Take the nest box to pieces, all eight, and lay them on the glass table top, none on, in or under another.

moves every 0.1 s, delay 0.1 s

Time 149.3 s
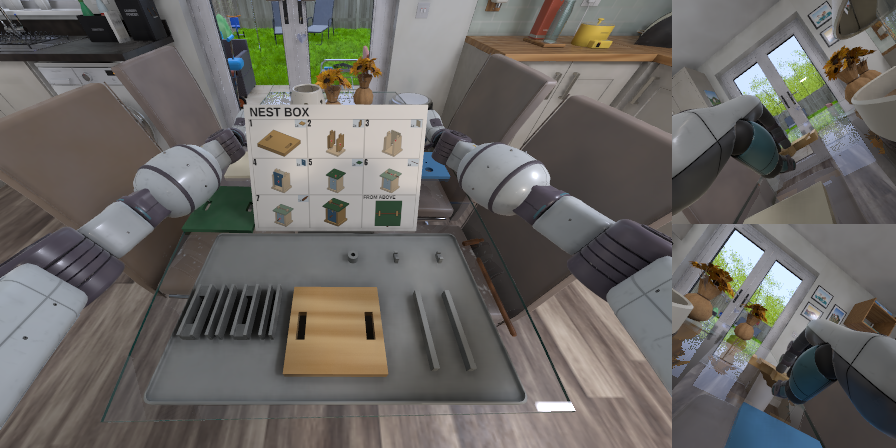C545 R582602465501570571500429570017t523534655i531570655m506573654e618576300 L429602468501570571499571430016t523464655i529428654m506425655e392582303 E500546

hold
R500504501497500501500t500515497i499494498m500496499 L500504501t500486496i500506498m500504498
R500505501t500501500i500499500m500499500 L500505501496499500500t501500500i500501500m501500500
R500505501496500500500t500499500i500501500m500501500 L500505502t501500500i500499500m500499500
R500503502 L500502502497500500500t500499500
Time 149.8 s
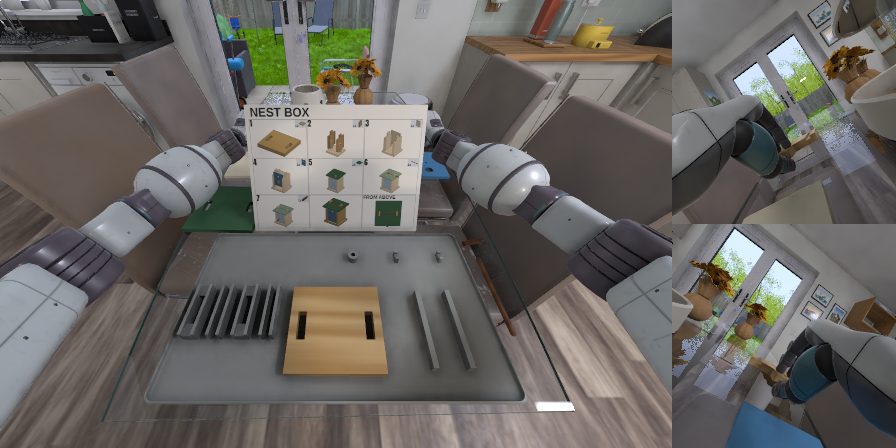C545 R582603465501571571501429571019t523532655i530570655m506573655e618576300 L429603468501571570499570429018t523466655i529428654m506425655e392582303 E500546

R500501501497500500500i500501500m500502500 L500502501t500499499i500499499m500498500
R500501500t500501499i500501500m500502500 L500501500498500500500i500499500m500498500
R500501500498500500500t500498499i500505500m500505500e502491502 L501502500t500503499i500495500m500495500
R501503499498500500500t499497498i500512499m500508500 L500501499498500500500t499504499i500490501m500493500
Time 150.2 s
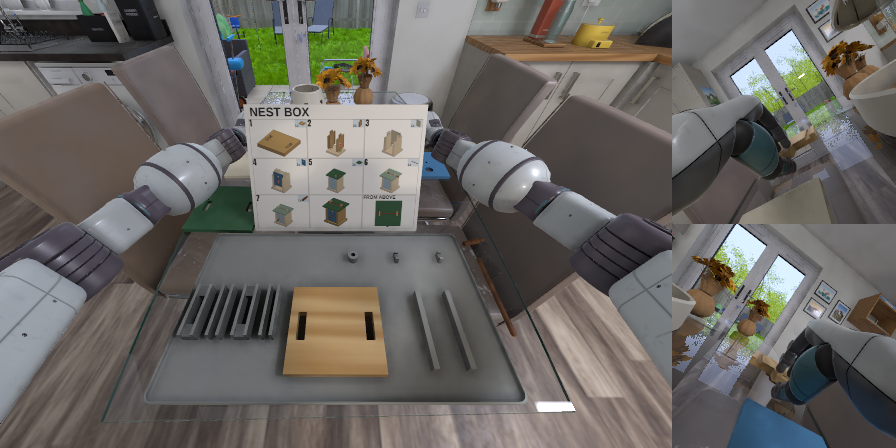C545 R582604466501573568501432573023t523531655i531573655m506575655e618574301 L429604469500573568499568427022t523467655i529426654m506423655e392580304 E500546

R500501498498500500500t499497498i499514499m500509500 L500502497497500500500t499505498i500489500m500492500
R500499495498500500500t499499498i499508500 L500499495t498502498i501494500m500495500
R499496493498500500500t499501499 L501497493498500500500t499499498m500498500
R500495491497500500500t499503500 L500496491498500500500t499497499
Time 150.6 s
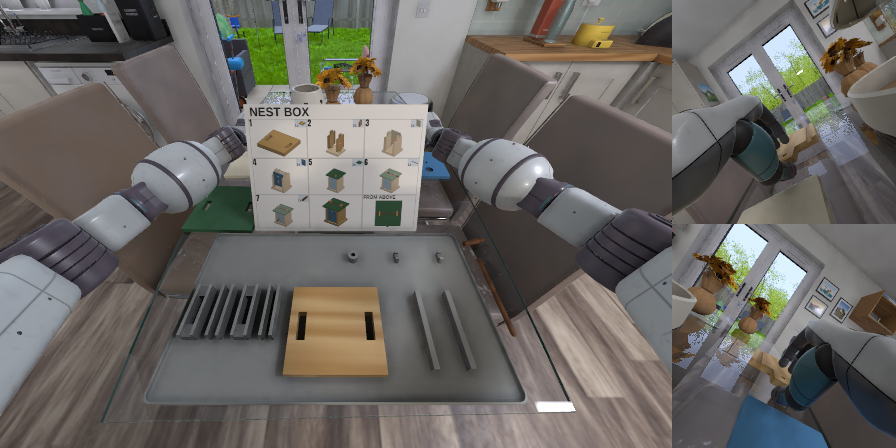C545 R582605465501575566501434575038t522527653i530586654m506584655e619571301 L429604467500575566499566425037t522472653i529415654m506415655e391578304 E500546

R500491490497500500500t499503500i500499500 L499490490497500500500t500497500
R501484487497499500500t500503501 L499484487496501500500t500498501
R501473481494497500500 L498473481494503500500
R504465474491495500500 L495465474491505500500
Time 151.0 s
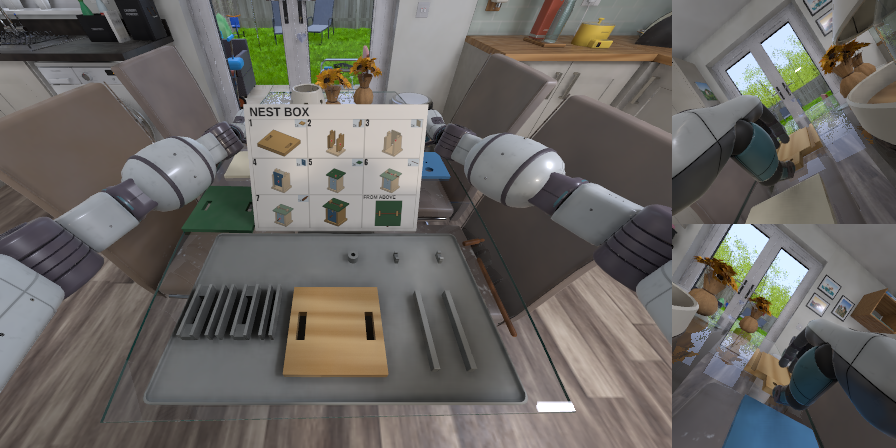C545 R581602460501577564500436577034t521530653i530585654m506585655e624567299 L429601463500577563499563423034t521469653i530415654m506415655e386575302 E500546

R505457468488493500500e533440488 L494457468489507501500
R507457463486493499500e532436485 L493456464487507501500
R508458460486494499500e530442481 L493459460486507501500e467449484
R507465455486495499500e528456477 L493465456486505500500e469458480
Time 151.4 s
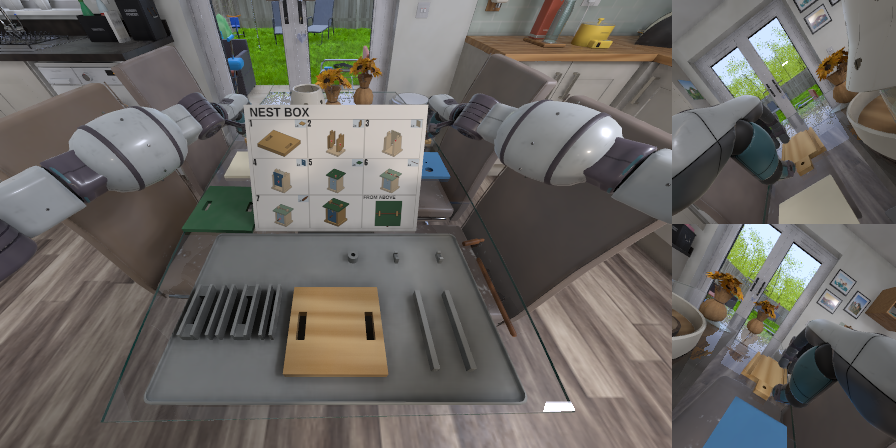C545 R583587449497585553494447585033t522531654i530585654m506585655e636548294 L427586452503585553492553416033t521469653i530415654m506415655e373558298 E500546

R506471451488497500500e527468473 L493471451487503500500e471469477
R505477448489499500500e526476471 L493477448489500500500e473480475
R505481446490501500500e524482471 L493481446490499501500e474483473
R504483445490502499500e522485471 L493484446490498501500e476484473
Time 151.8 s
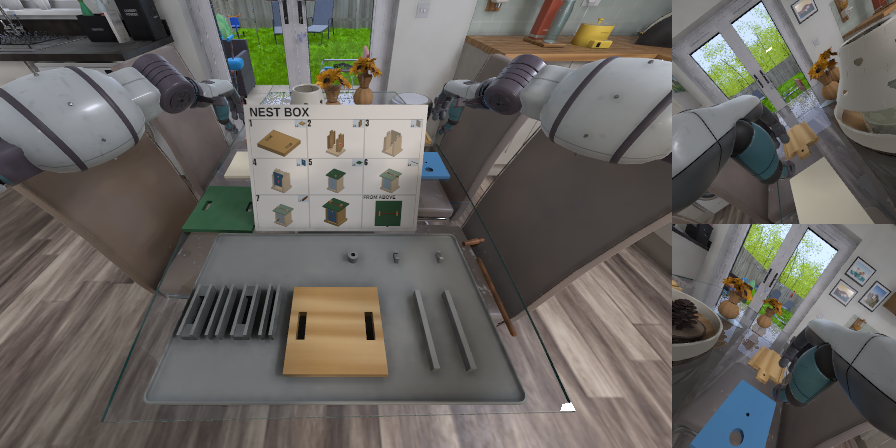C545 R585575429496592539490460591033t522531654i530585654m506585655e648534284 L425574432505592539489539409033t521469653i530415654m506415655e360546289 E500546

R505483445490503499500e521487471 L493484446490498501500e478484473
R505483446490502499500e519488472 L494484446490498500500e479487472
R505484447490502500500e517489471 L494484446490498501500e481487474
R504485449491502500500e515490474 L494485449491497501500e484487476
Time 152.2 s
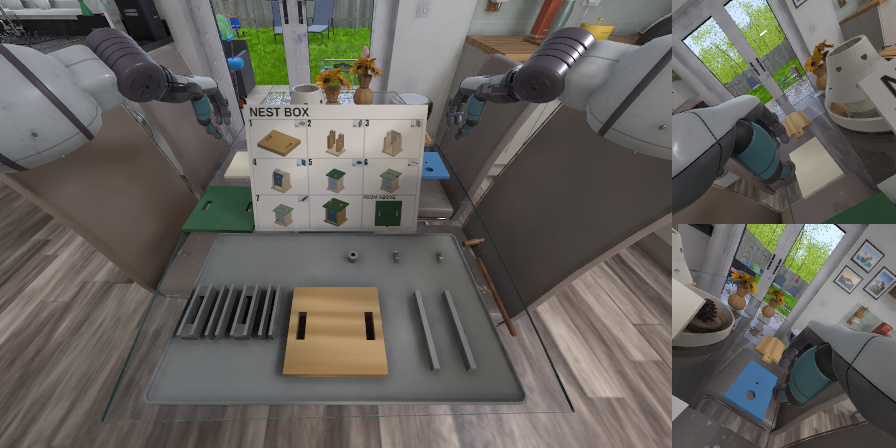C545 R587569407498596528493472596033t522531654i530585654m506585655e656529272 L422568410503596528491528405033t521469653i530415654m506415655e351540277 E500546

R504487457492502499500 L495488457492498501500
R503490468494502499500 L495491469494498500500
R502495484496501500500 L497495484496499500500
R500499495 L499499495
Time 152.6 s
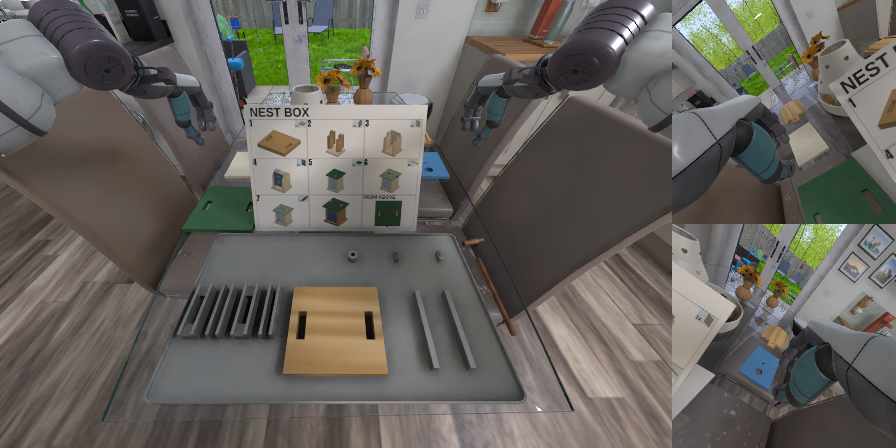C545 R589563389499598520495480598033t522531654i530585654m506585655e661527262 L420563392501598519494519402033t521469653i530415654m506415655e345536269 E500546

hold
R500500501
L500499500
hold
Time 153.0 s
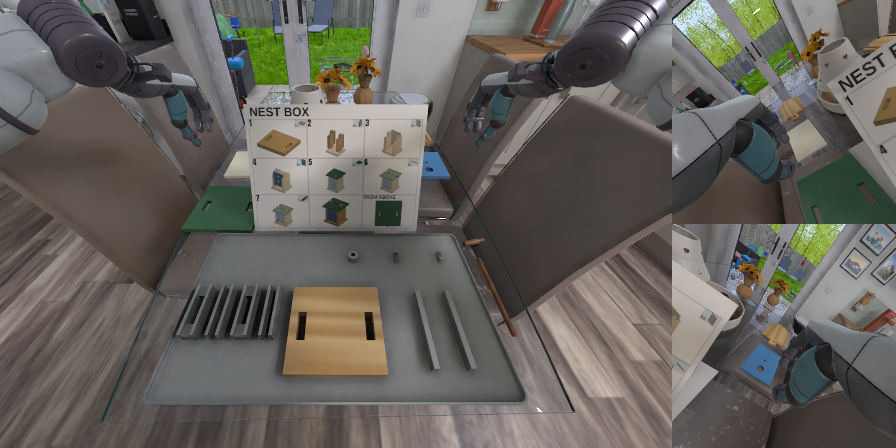C545 R589563387499598518496482598033t522531654i530585654m506585655e662526261 L420563390501598518494518402033t521469653i530415654m506415655e345536268 E500546

hold
L500499500
hold
hold
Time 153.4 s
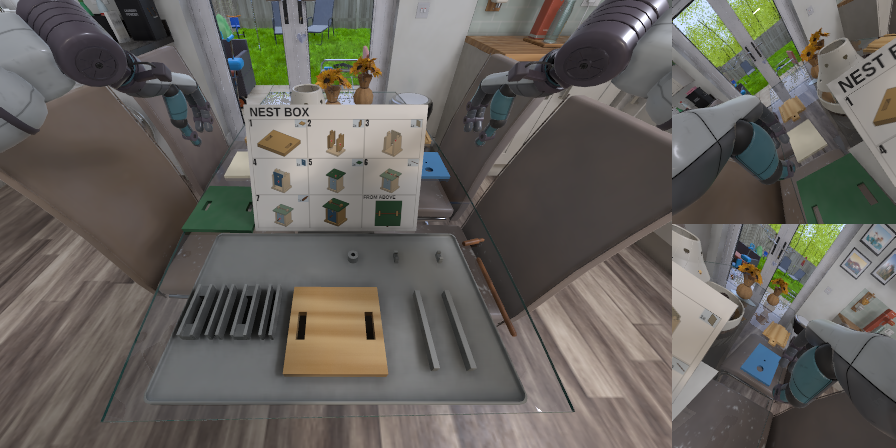C545 R589563387499598518496482598033t522531654i530585654m506585655e662526262 L420563390501598518494518402033t521469653i530415654m506415655e345536268 E500546

hold
B499500500
B492500500
B478500500
B462500499
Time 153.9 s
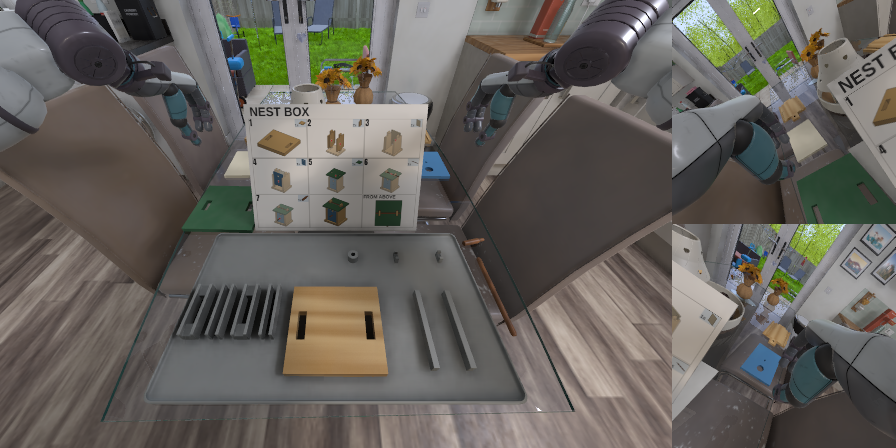C546 R589563387499598517496483598033t522531654i530585654m506585655e662526261 L420563390501598517494517402033t521469653i530415654m506415655e345536267 E500546

B448499499
B440499499
B437499499
B440500499
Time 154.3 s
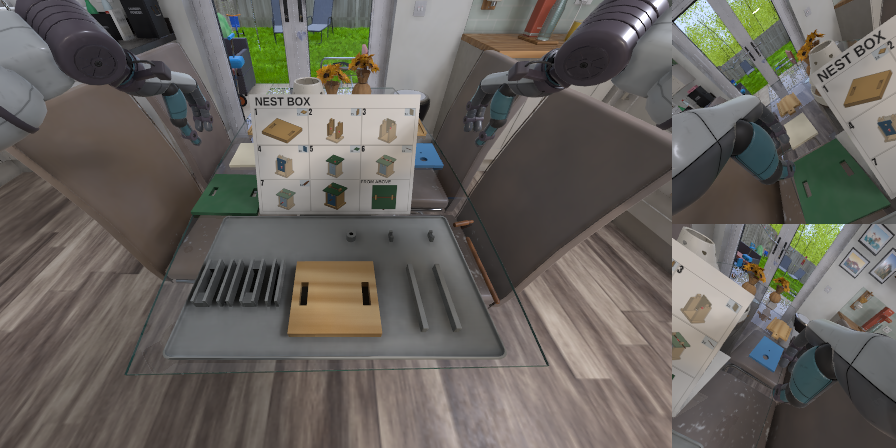C545 R589563387499598517496482598033t522531654i530585654m506585655e662526262 L420563390501598517494517402033t521469653i530415654m506415655e345536268 E500546

B448500499
B460500500
B476500500
hold
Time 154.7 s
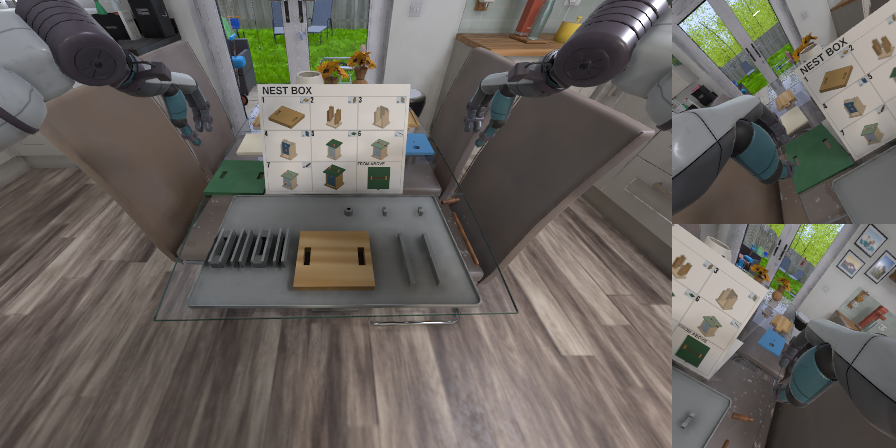C545 R589563387499598518496482598033t522531654i530585654m506585655e662527263 L420562390501598518494518402033t521469653i530415654m506415655e345536269 E500546

hold
hold
hold
hold
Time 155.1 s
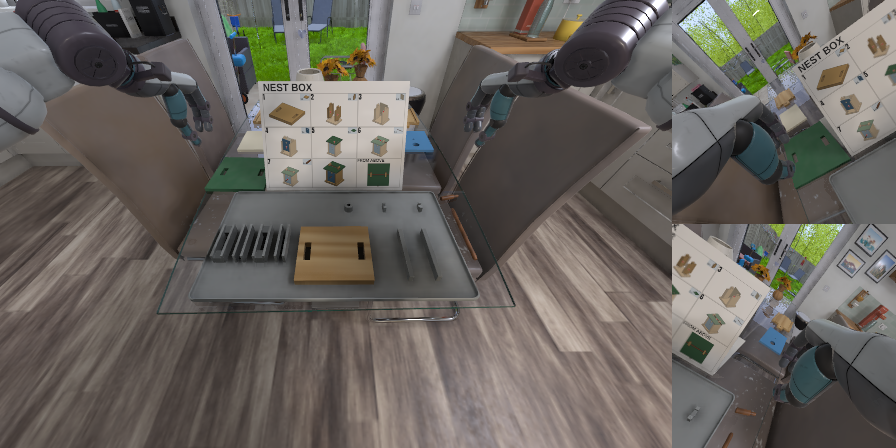C546 R589563387499598517496483598033t522531654i530585654m506585655e662526261 L420563390501598517494517402033t521469653i530415654m506415655e345536267 E500546

hold
hold
hold
hold
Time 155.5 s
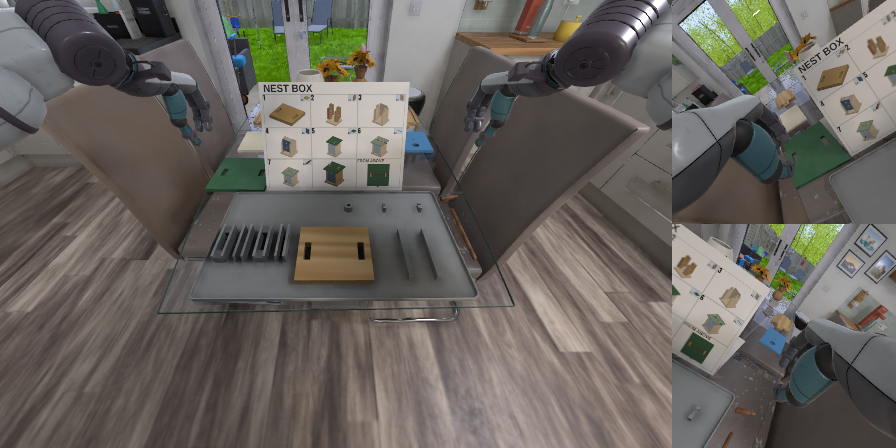C545 R589563387499598518496482598033t522531654i530585654m506585655e662526262 L420563390501598518494518402033t521469653i530415654m506415655e345536268 E500546

hold
hold
Rt500494501i500509501m500503500
Rt499472501i500532498m500519500
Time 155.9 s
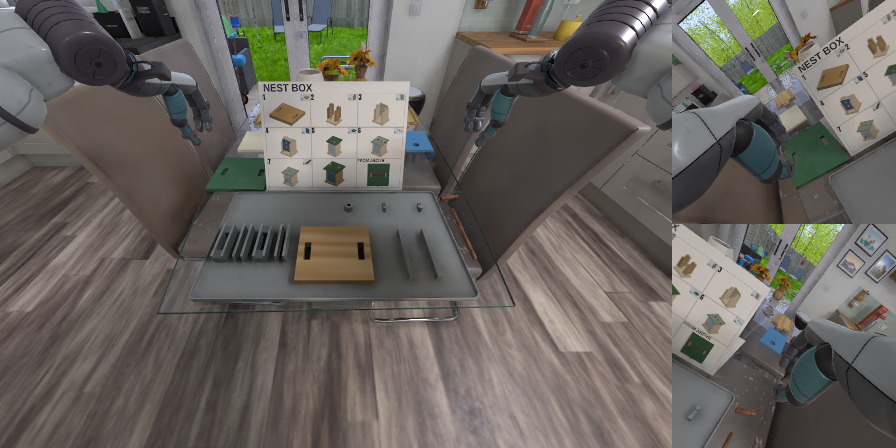C545 R589563387499598518496482598033t522531654i530585654m506585655e662526262 L420563390501598518494518402033t521469653i530415654m506415655e345536268 E500546

Rt499447493i500552489m500547493
Rt498439482i500556481m500563482
Rt498454478i500543479m500553478
Rt499475483i500524485
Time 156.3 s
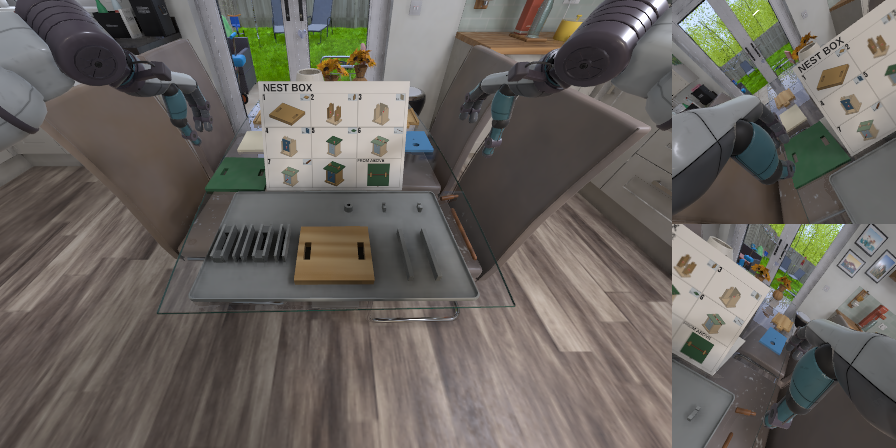C545 R589563387499598518496482598119t520481649i530636645m505630649e662526261 L420563390501598518494518402033t521469653i530415654m506415655e345536268 E500546

Rt502491491m500511491
Rt502496495m500503497
hold
R499500499 Lt500501500i500499500m500499500
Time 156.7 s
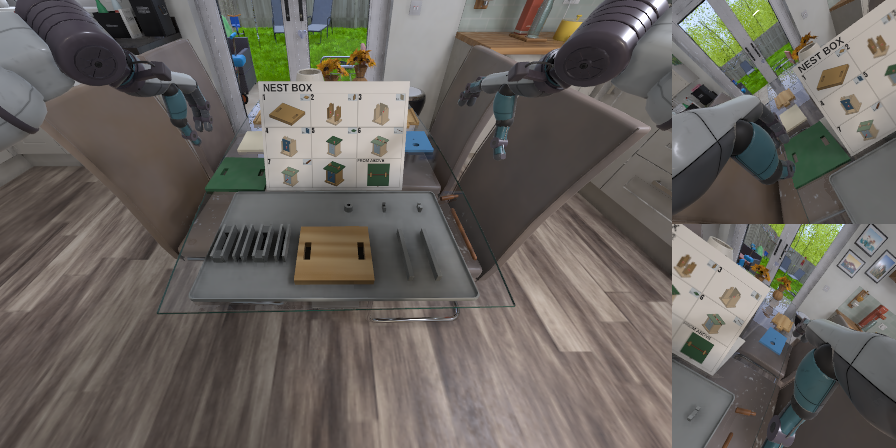C545 R589563387499598518496482598119t521456631i530660631m505660631e662526262 L420563390501598518494518402033t521469653i530415654m506415655e345536268 E500546

R491503494 Lt500505500i500495500m500496500
R480506487499500500500 Lt500508500i500492500m500492500
R466510478497501500500 Lt500510500i500490500m500490500
R457512472497501500500 Lt500511500i500489500m500489500
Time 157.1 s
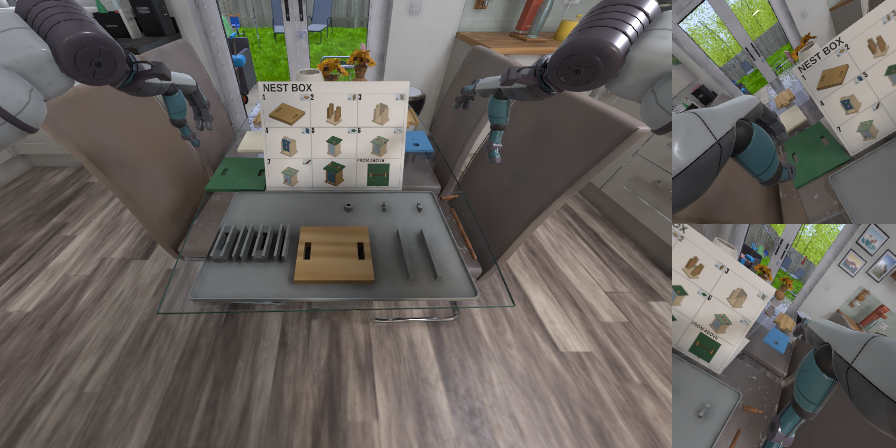C545 R584565384499599517496483598119t521456630i530660631m505660631e662527262 L420563390501598518494518402045t521475653i530409654m506409655e345536268 E500546

R452514468497501499500e492497514 Lt500511500i500489500m500489500
R452514467497501499500e491496516 Lt500512500i500489500m500489499
R451513467496501500500e487495521 Lt500512500i500489500m500489499
R451515467495501500500 Lt500511500i500490500m500490500
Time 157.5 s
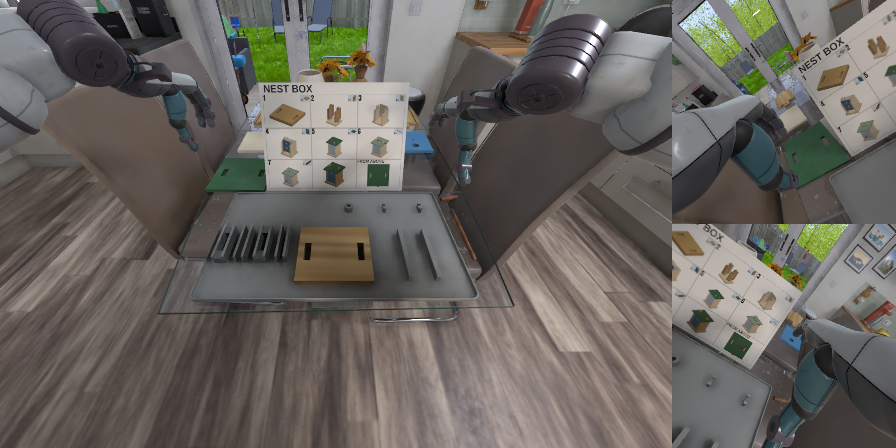C545 R565570371500599513498487599119t521456630i530660631m505660631e659526267 L420563390501598518494518402073t521489653i530395655m506395654e345536268 E500546

R451514468496500500500
R451515468496500500500
R451514467496501500500e477498531
R451514467496501500500e473495533
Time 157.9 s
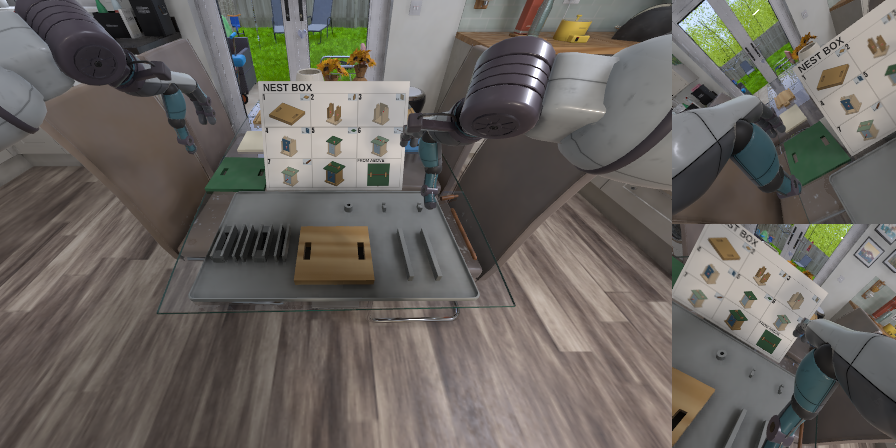C545 R545576358499600508499492600119t521456630i530660631m505660631e652527277 L420563390501598517494518402090t521497653i530387655m506387655e345536268 E500546

R451514467496501499500
R451514468496500499500
R451516469496500500500e463503537
R451517470497500500500e459502537
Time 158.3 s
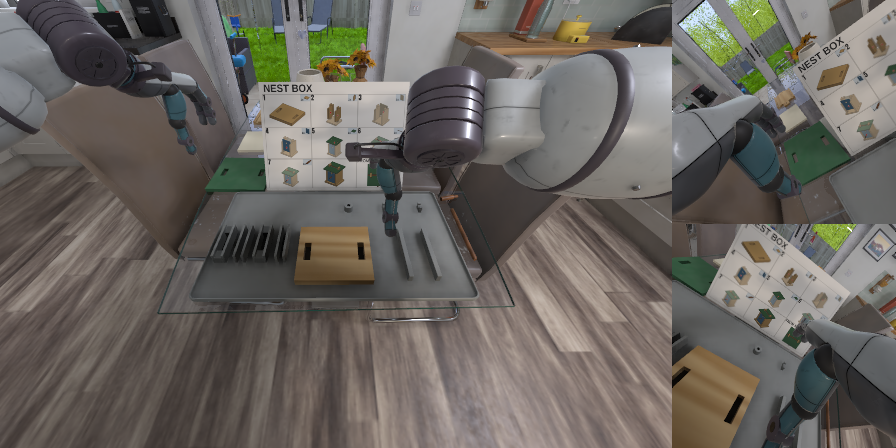C545 R525582345500600504500496600119t521456630i530660631m505660631e641526291 L420563390501598517494518402090t521498653i530387655m506387655e345536268 E500546

R453522473497501500500e458507536
R455528478e456514534
R464530485e464517526
R473526491e471515519
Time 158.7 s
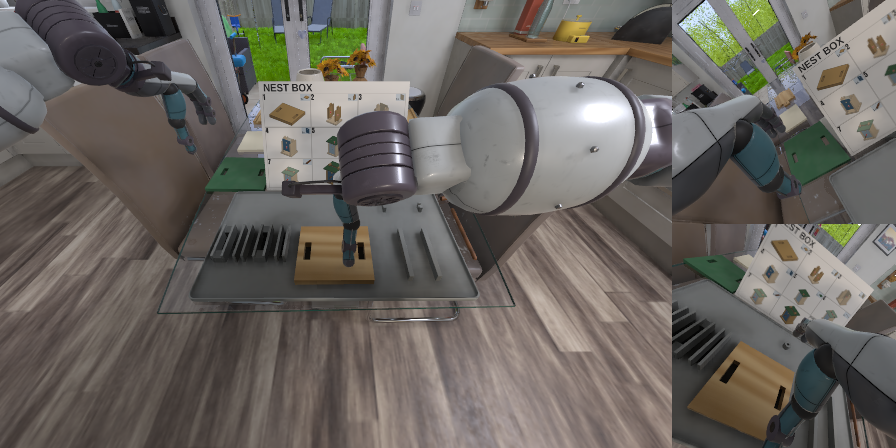C545 R507591335500600500501500600119t521456630i530660631m505660631e624529305 L420563390501598517494518402090t521498653i530387655m506387655e345536268 E500546

R485516496
R494508498
hold
hold
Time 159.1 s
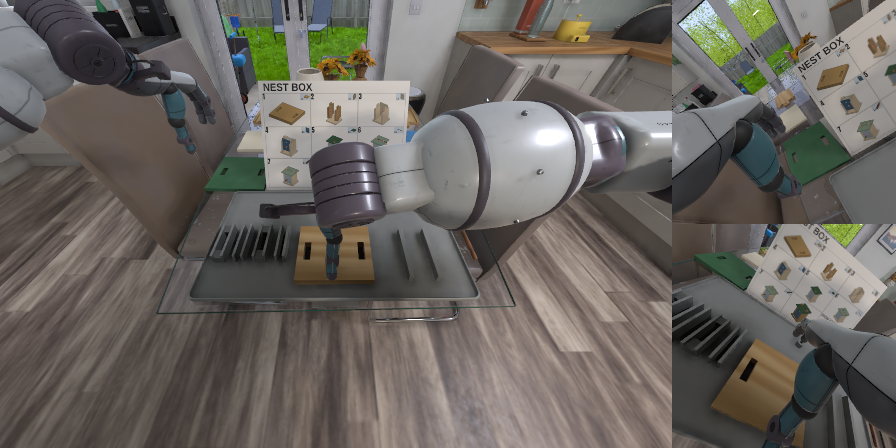C545 R501596333500600500501500600119t521456630i530660631m505660631e616533311 L420562390501598518494518402090t521498653i530387655m506387655e345536268 E500546

hold
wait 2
L500501501
hold
hold
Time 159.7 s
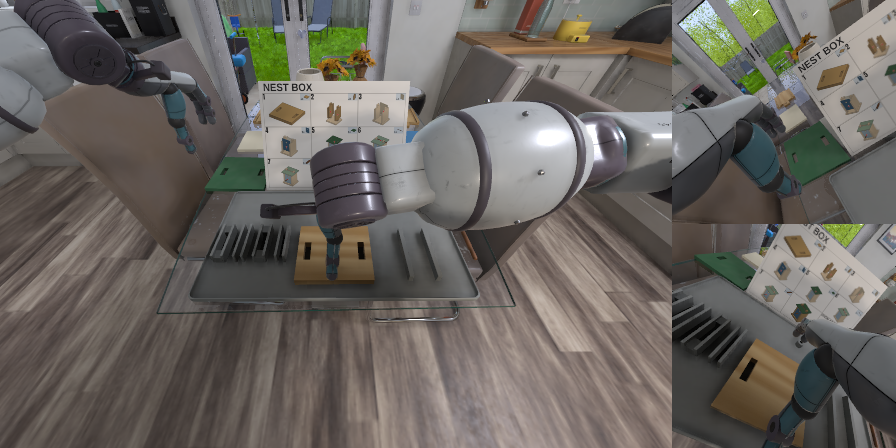C545 R502596333500600500501500600119t521456630i530660631m505660631e617533310 L420562390501598518494518402090t521498653i530387655m506387655e345536268 E500546

hold
R501508501
R501517502
R502522502499500500500 L500501500
R501521502e501510499
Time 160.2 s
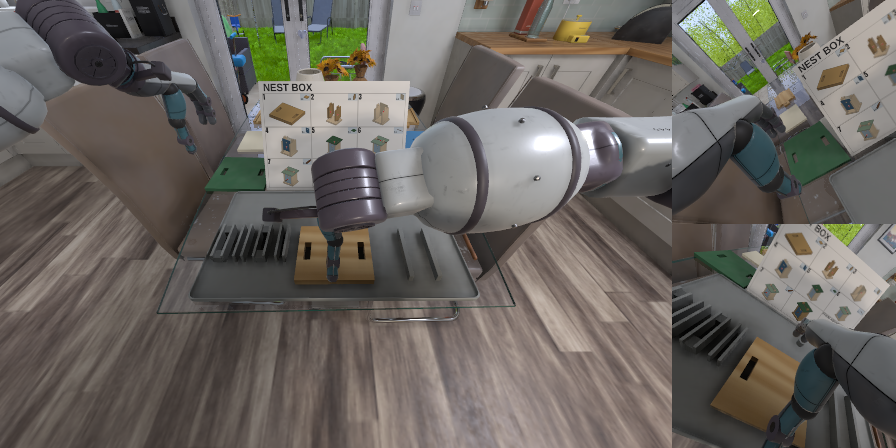C545 R502599334500600500501500600119t521456630i530660631m505660631e617535310 L420563390501598518494518402090t521498653i530387655m506387655e345536268 E500546

R501519501e501509499
R500517500e499508500
R500517499
R500514501
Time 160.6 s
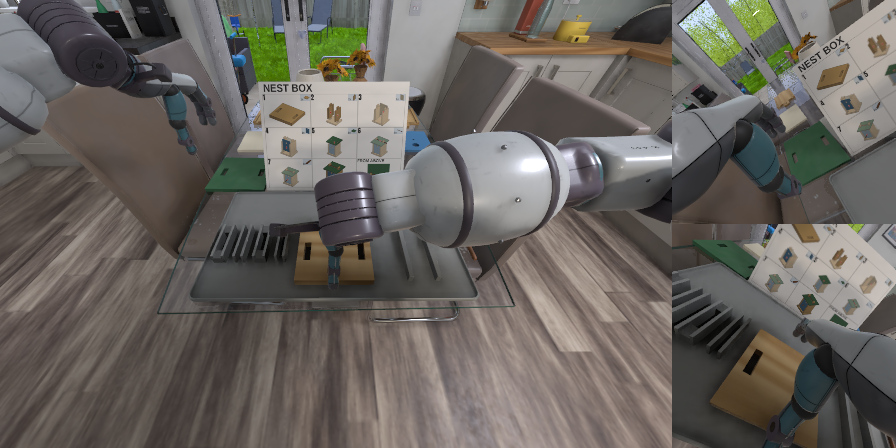C545 R502608334500600499501501600119t521456630i530660631m505660631e617540310 L420563390501598518494518402090t521498653i530387655m506387655e345536268 E500546

R500509500
hold
hold
hold
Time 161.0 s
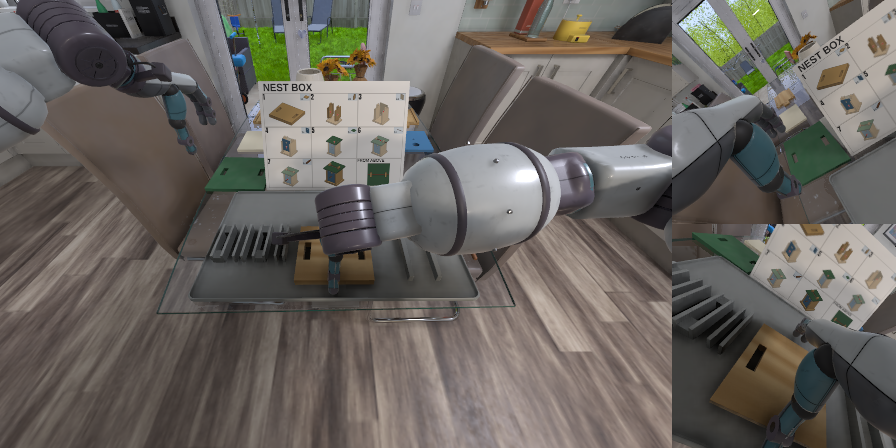C545 R502611334500600500501500600119t521456630i530660631m505660631e617542310 L420563390501598518494518402090t521498653i530387655m506387655e345536268 E500546

hold
Rt500504503i500496504m500497504
Rt500507507i500492507m500494507
Rt500510509i500490509m500491509
Rt500511509i500489509m500489509
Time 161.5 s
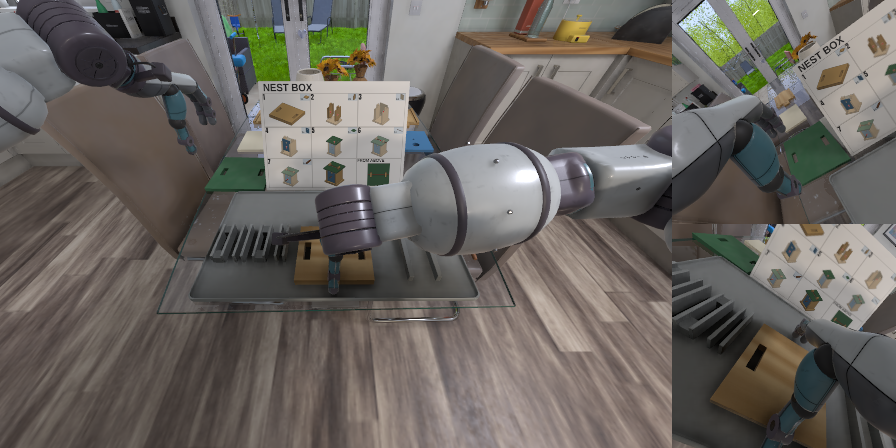C545 R502611334500600500501500600119t521459633i530656634m505657635e617542310 L420563390501598518494518402090t521498653i530387655m506387655e345536268 E500546

Rt500511508i500489509m500489509
Rt501504505i500489508m500489508
Rt501496497i500496503m500489508
Rt500499498i500497501m500499499
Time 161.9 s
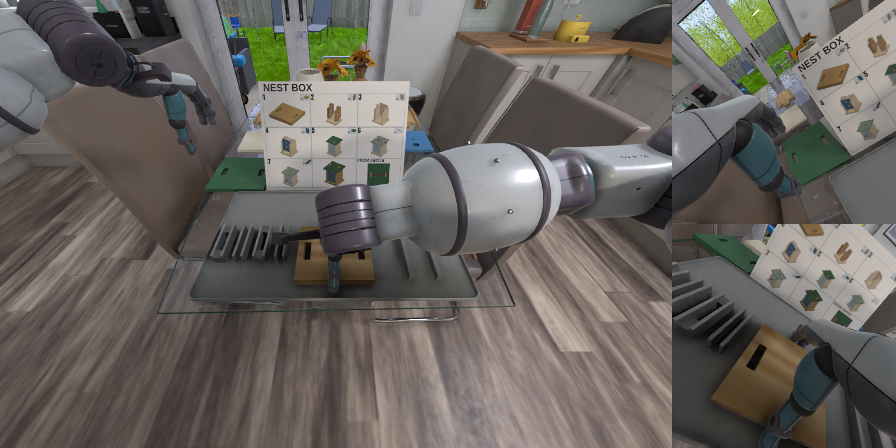C545 R502611334500600500501500600119t521467641i530646644m505645646e617542310 L420563390501598518494518402090t521498653i530387655m506387655e345536268 E500546

Rt499502499i500498500
Rt500506503i500495502m500497499
Rt500505504
Rt500503502
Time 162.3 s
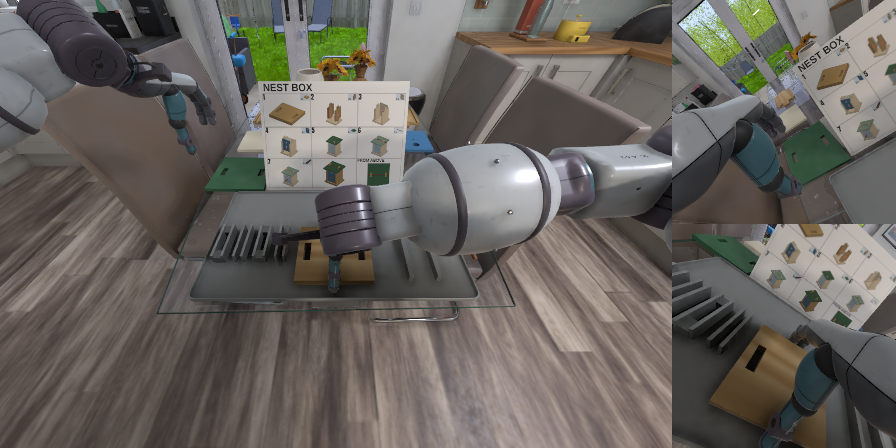C545 R502611334500600500501500600119t522466640i530644645m506644645e617542310 L420563390501598518494518402090t521498653i530387655m506387655e345536268 E500546

Rm500496502
Ri500494503
Rt499502501i500493503m500495502
R500501500
R500497500t499503501i500492503
R500491500
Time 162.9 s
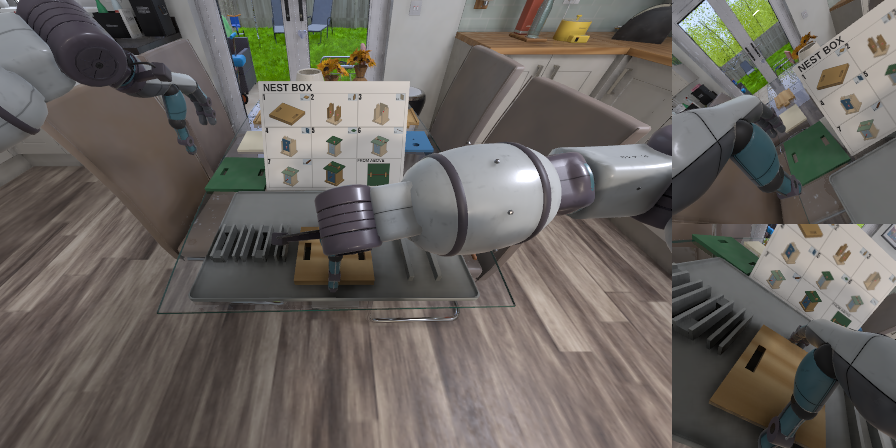C545 R502611334500600500501500600119t522469642i530643645m506643647e617542310 L420563390501598518494518402090t521498653i530387655m506387655e345536268 E500546

R500486500t499503501i500491503m500494501
R500484500t499503502i500491504
R500484499t499507503i500490505m500493503e501489500
R500485500t500510504m500497502e501489500
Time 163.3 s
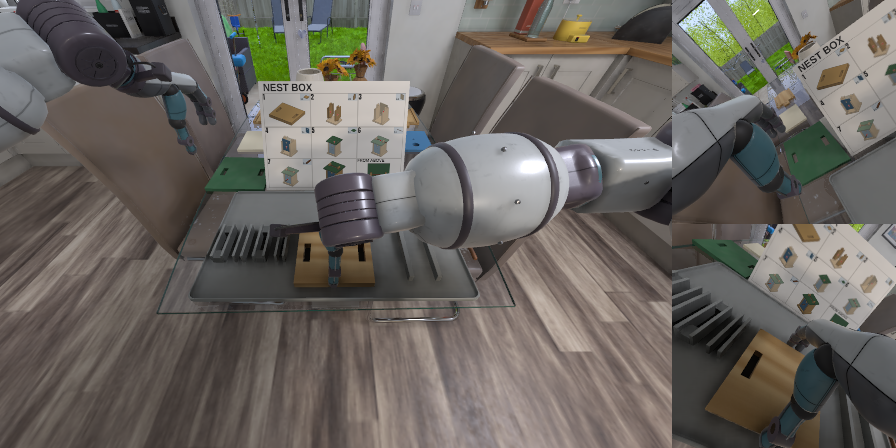C545 R502606334500600499501501600119t521472643i530636648m506638648e617540310 L420563390501598518494518402090t521498653i530387655m506387655e345536268 E500546

R500490501t501511504i500495503m500497503e501492500
R500497500t501498500i500506499m500503501e501498500
Rt500499501i500503500m500500502e501500500
Rt500500502i500499502m500497503
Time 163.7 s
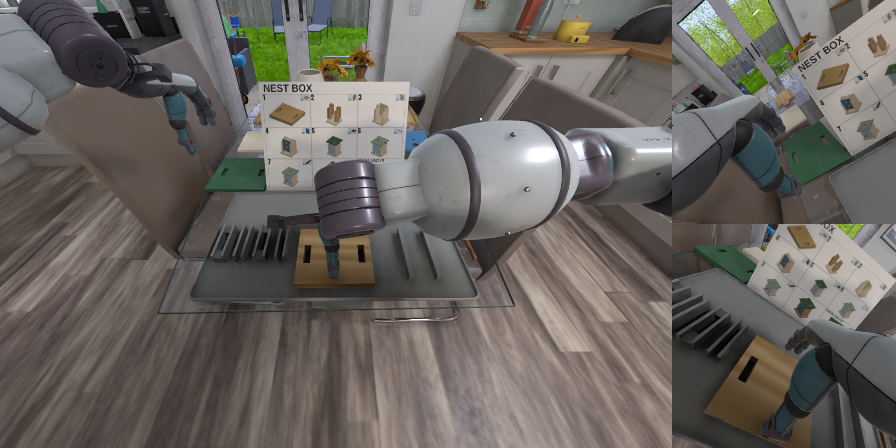C545 R502603334500600500501500600119t522481647i530631652m506635651e617537310 L420563390501598518494518402090t521498653i530387655m506387655e345536268 E500546

Rm500495503
Rt500505503m500496502
Rt500505503m500499500
Rt500506501i500496501m500498500
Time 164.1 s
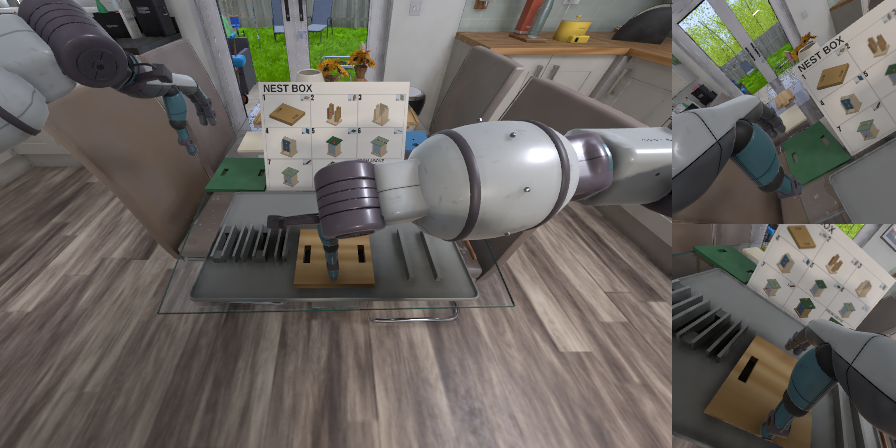C545 R502603334500600500501500600119t522481650i530631653m506632654e617537310 L420563390501598518494518402090t521498653i530387655m506387655e345536268 E500546

R500501499t500498499i500503498m500505497
Rt500485492i500513492m500516489
R500502498t503476485i500529482m500520486
R500502498501500500500t500480485i500520486m500514489
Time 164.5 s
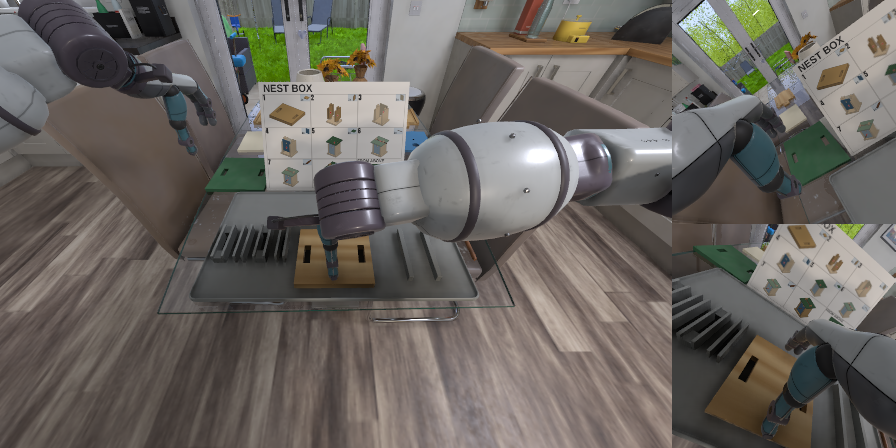C545 R502603334500600500501500600119t521480649i530633651m506637650e617537310 L420563390501598518494518402090t521498653i530387655m506387655e345536268 E500546

R500503498t501489490i500513489m500512491
R500503498t496497495
Rt499499498
R500502498501499500500m500501499
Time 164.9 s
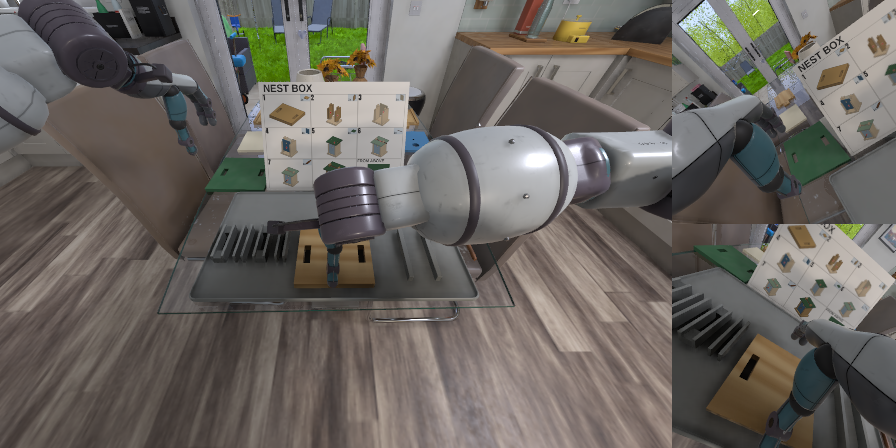C545 R502604333500600500501500600119t522460634i530655635m506655636e617538310 L420563390501598518494518402090t521498653i530387655m506387655e345536268 E500546

R500502498
R500503498
R500504498501500500500
R500506497
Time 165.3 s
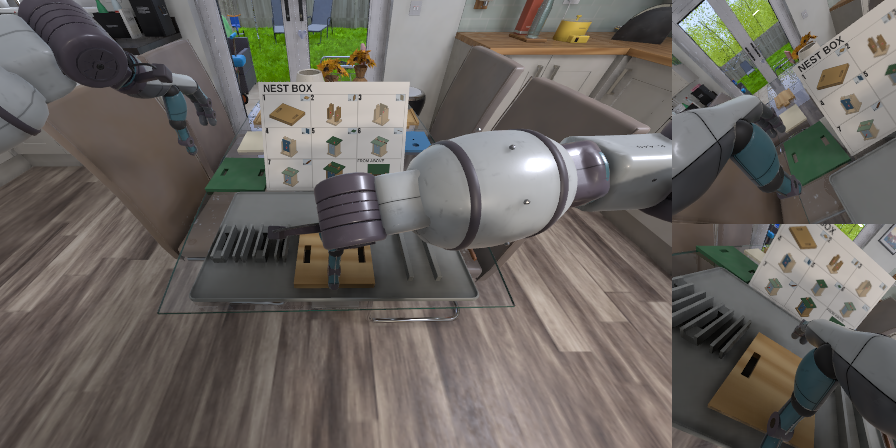C545 R502605333500600501500499600119t521460633i530656635m506656635e617539310 L420563390501598518494518402090t521498653i530387655m506387655e345536268 E500546

R500509498
R500511499
R500513500
R500513500e499506500
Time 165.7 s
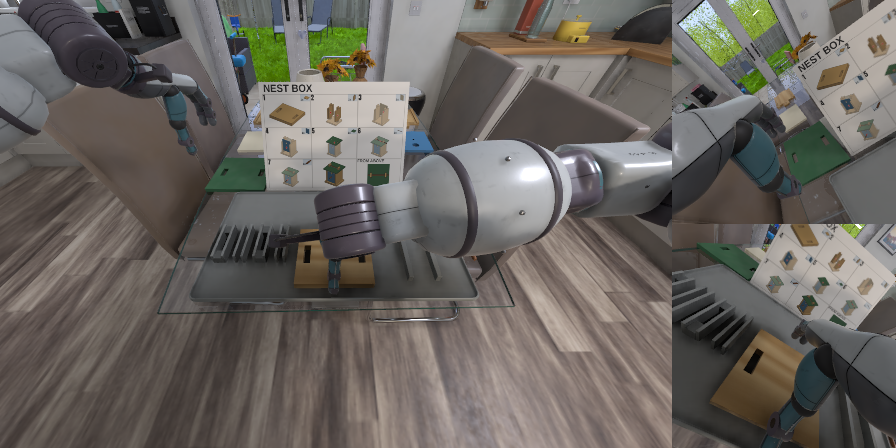C545 R502608332500600502500498600119t521460633i530656635m506656635e617541310 L420563390501598518494518402090t521498653i530387655m506387655e345536268 E500546

R500509500e498500501
Re499500500
hold
hold
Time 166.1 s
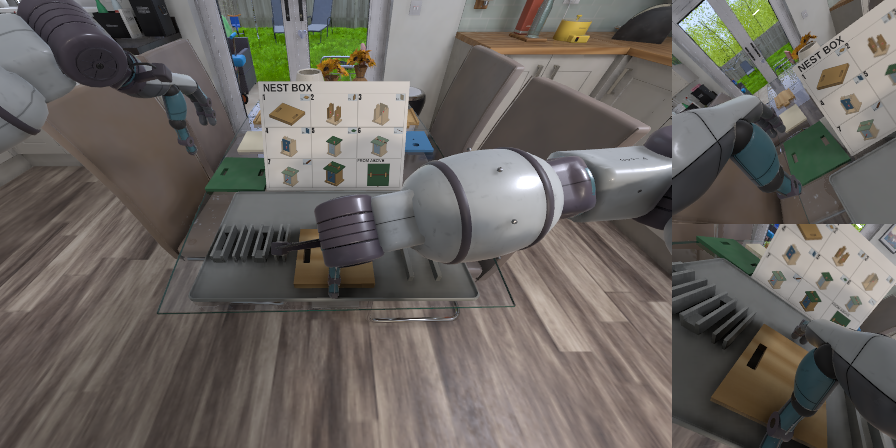C545 R502611332500600502500498600119t521460633i530656635m506656635e617542310 L420563390501598517494518402090t521498653i530387655m506387655e345536268 E500546

hold
Rt500502503i500496503m500497503
Rt500506507i500493506m500493506
Rt500509508i500490508m500490508
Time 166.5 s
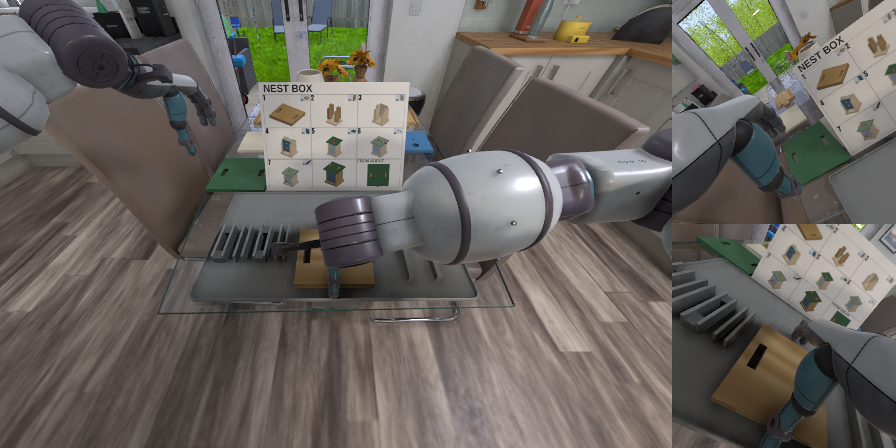C545 R502612332500600502500498600119t521461635i530654636m506655637e617543310 L420564390501598518494518402090t521498653i530387655m506387655e345536268 E500546

Rt500511508i500489509m500489509
Rt501504504i500489508m500489508
R500501501t500498497i500499500m500500499
Rt500500499i500498500m500500498
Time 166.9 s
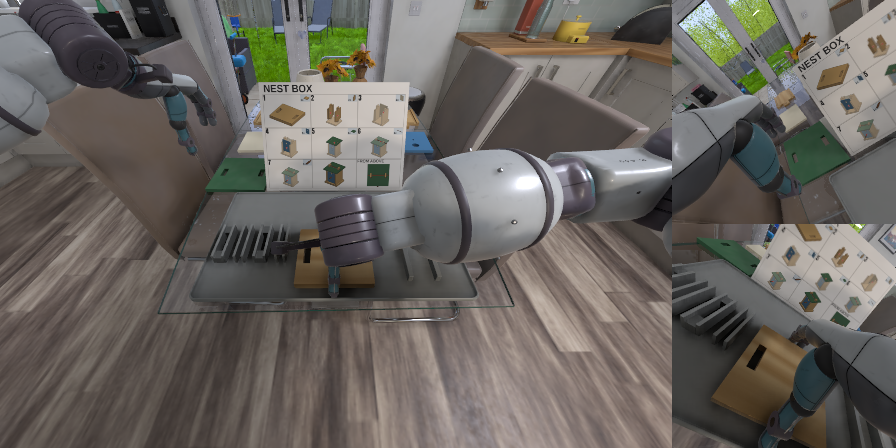C545 R502611332500600503500497600119t522467641i530645645m506645647e617543310 L420564391501598518494518402090t521498653i530387655m506387655e345536268 E500546

Rt500503500m500501497
Rt500508505i500495503m500497502
hold
Rt499506504m500496502
hold
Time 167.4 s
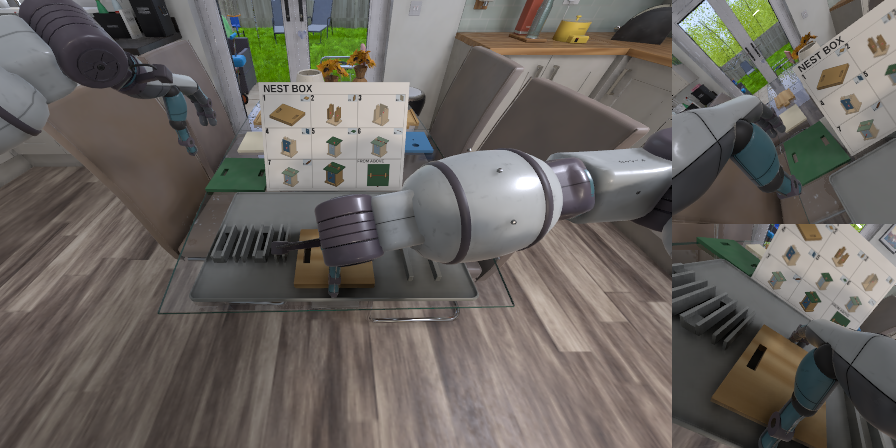C545 R502611332500600502500498600119t522468641i530646644m506645645e617543310 L420564391501598518494518402090t521498653i530387655m506387655e345536268 E500546

Ri500494502m500496501
Rt499507503i500492503m500495502
Rt500508504i500492504m500494503
Rt500508504i500492504
Rt500509504i500491504m500494502
Ri500490504m500493502
Rt500510504
hold
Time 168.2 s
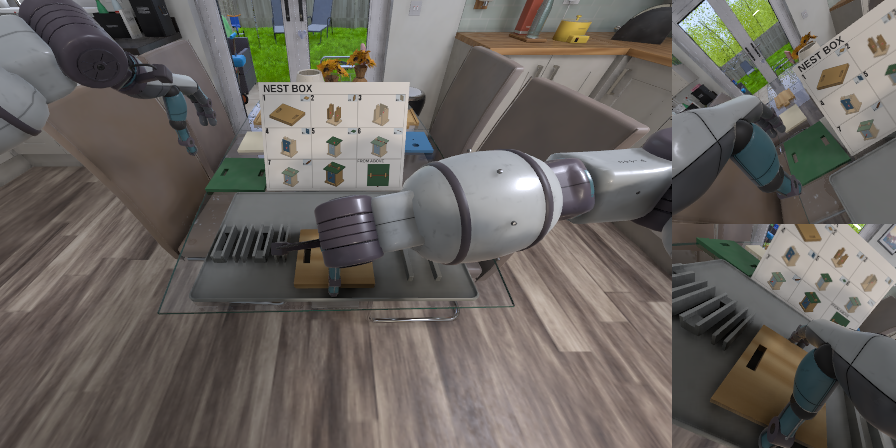C545 R502611332500600503500497600119t522471643i530645645m506644646e617543310 L420564391501598518494518402090t521498653i530387655m506387655e345536268 E500546

Rt499511505i500488505m500492502
hold
Rt499512505i500487505
R500500499
R500497499
R500494500
R500490501
R500487500
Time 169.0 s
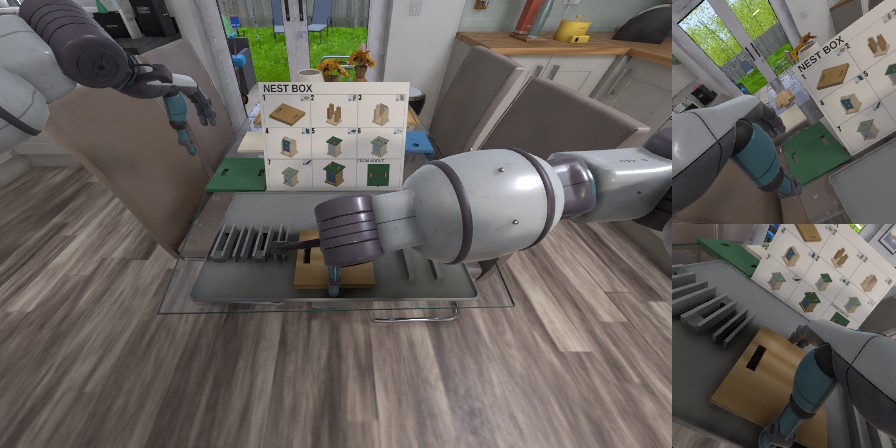C545 R502611332500600503500497600119t521471643i530644645m506644646e617543310 L420564390501598517494518402090t521498653i530387655m506387655e345536268 E500546

R500484500
R500486500e500489501
R500491500
hold
